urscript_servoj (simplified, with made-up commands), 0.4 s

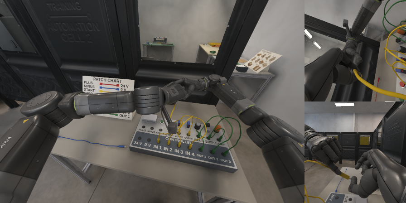R joints 79 34 -63 53 -25 85 134, 532 -121 1101, -47 70 -54, 35 71 61, 11, tips 16 28 107, 18 63 108, 6 44 65, -10 42 57, -22 41 52. L joints 94 19 -80 114 35 -63 34, 482 -104 1103, 64 -10 -76, -34 85 -39, 0, tips 15 -36 126, 16 -52 126, 7 -43 65, -10 -41 58, -22 -41 52. Torso joints 281. Base. Head 0 34. Camera 107 -1 1385, 79 0 -61, 0 -100 0
right: servoj([1.3798, 0.5870, -1.1027, 0.9251, -0.4402, 1.4767, 2.3322])
right: rq_move(226)
right: set_thumb([0.016, 0.028, 0.107])
right: set_index([0.018, 0.063, 0.108])
right: set_middle([0.006, 0.044, 0.065])
right: set_ring([-0.010, 0.042, 0.057])
right: set_little([-0.022, 0.041, 0.052])
left: servoj([1.6433, 0.3342, -1.3970, 1.9973, 0.6186, -1.1034, 0.5892])
left: rq_move(255)
left: set_thumb([0.015, -0.036, 0.126])
left: set_index([0.016, -0.052, 0.126])
left: set_middle([0.007, -0.043, 0.065])
left: set_ring([-0.010, -0.041, 0.058])
left: set_little([-0.022, -0.041, 0.052])
set_torso([0.281])
set_base([0.000, 0.000, 0.0000])
set_head([-0.0013, 0.6015])

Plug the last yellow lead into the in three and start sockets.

right: servoj([1.3460, 0.7224, -0.9797, 0.9953, -0.3841, 1.2080, 2.2713])
right: rq_move(220)
right: set_thumb([0.017, 0.027, 0.107])
right: set_index([0.017, 0.066, 0.108])
right: set_middle([0.006, 0.044, 0.073])
right: set_ring([-0.010, 0.041, 0.063])
right: set_little([-0.021, 0.040, 0.057])
left: servoj([1.6411, 0.3711, -1.3087, 1.8264, 1.0462, -1.0680, 0.5088])
left: rq_move(254)
left: set_thumb([0.017, -0.055, 0.120])
left: set_index([0.018, -0.039, 0.121])
left: set_middle([0.007, -0.044, 0.063])
left: set_ring([-0.010, -0.043, 0.056])
left: set_little([-0.022, -0.042, 0.051])
set_base([0.000, 0.000, -0.0002])
set_head([-0.0028, 0.6013])
